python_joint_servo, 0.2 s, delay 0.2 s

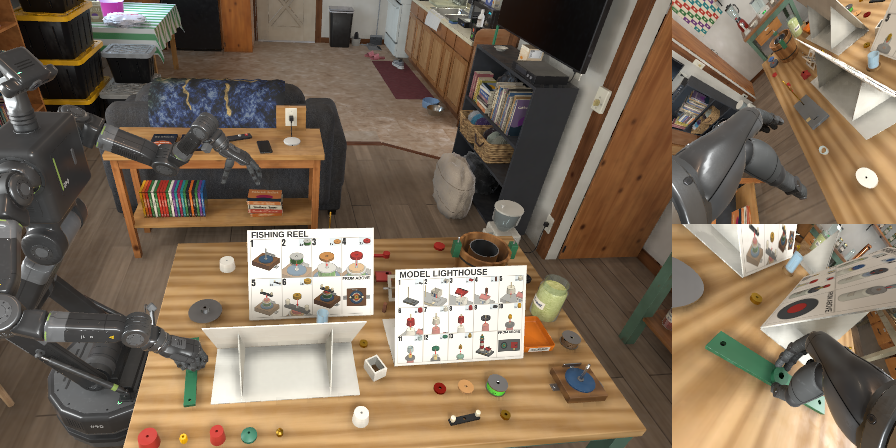R joints 12 57 -27 83 56 -36 2, 469 -442 25, 5 0 -100, 99 12 5, 23, tips 15 25 125, 24 62 126, 7 64 125, -10 40 65, -22 39 59. L joints 60 6 -29 87 16 -104 30, 584 87 338, 0 0 -100, -100 0 0, 96, tips 15 12 123, 21 -106 124, 4 -106 125, -13 -107 122, -28 -104 102. Torso joints 380. Base. Camera 759 -1305 1161, 10 81 -58, 100 -8 6
right.servo_j([0.211, 0.987, -0.463, 1.441, 0.982, -0.629, 0.041])
right.gripper.move(0.023)
right.move_thumb(0.015, 0.025, 0.125)
right.move_index(0.024, 0.062, 0.126)
right.move_middle(0.007, 0.064, 0.125)
right.move_ring(-0.010, 0.040, 0.065)
right.move_little(-0.022, 0.039, 0.059)
left.servo_j([1.047, 0.099, -0.510, 1.515, 0.280, -1.815, 0.517])
left.gripper.move(0.096)
left.move_thumb(0.015, 0.012, 0.123)
left.move_index(0.021, -0.106, 0.124)
left.move_middle(0.004, -0.106, 0.125)
left.move_ring(-0.013, -0.107, 0.122)
left.move_little(-0.028, -0.104, 0.102)
torso.move(0.380)
base.move(0.000, 0.000, 0.000)

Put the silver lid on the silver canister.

right.servo_j([0.210, 0.999, -0.457, 1.460, 0.982, -0.640, 0.053])
right.gripper.move(0.006)
right.move_thumb(0.016, 0.041, 0.120)
right.move_index(0.023, 0.052, 0.123)
right.move_middle(0.006, 0.055, 0.122)
right.move_ring(-0.010, 0.040, 0.061)
right.move_little(-0.020, 0.039, 0.055)
left.servo_j([1.046, 0.099, -0.510, 1.516, 0.280, -1.816, 0.517])
